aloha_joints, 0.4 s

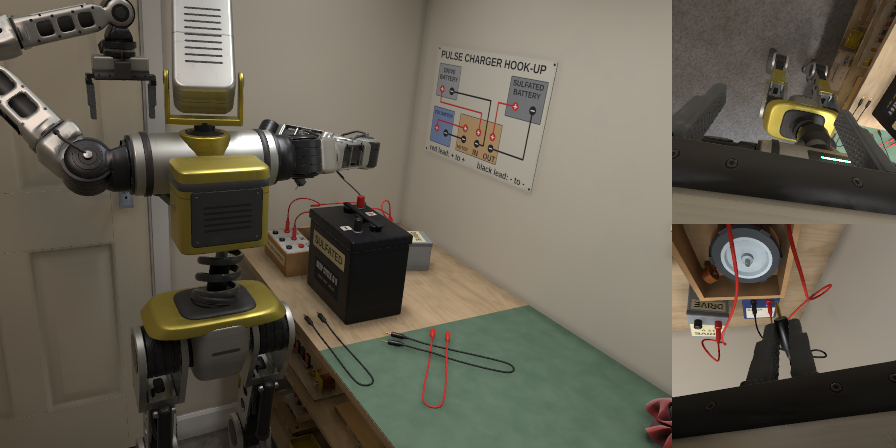R joints 74 61 -76 109 -132 110 112, 456 -404 259, 18 -60 -78, 96 29 0, 11. L joints 141 41 -84 116 144 -105 85, 231 131 517, 0 0 -100, 0 -100 0, 110. Torso joints 475. Base. Camera -1066 282 754, 82 -45 -35, -45 -89 7
[2.466, 0.717, -1.458, 2.029, 2.518, -1.834, 1.489, 1.00, 1.296, 1.071, -1.318, 1.900, -2.312, 1.927, 1.953, 0.10, 0.475, 0.000, 0.000, 0.000]

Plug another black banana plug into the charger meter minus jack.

[2.463, 0.721, -1.460, 2.040, 2.515, -1.826, 1.491, 1.00, 1.430, 0.821, -1.703, 1.812, -2.374, 2.009, 2.265, 0.00, 0.478, 0.000, 0.000, 0.000]
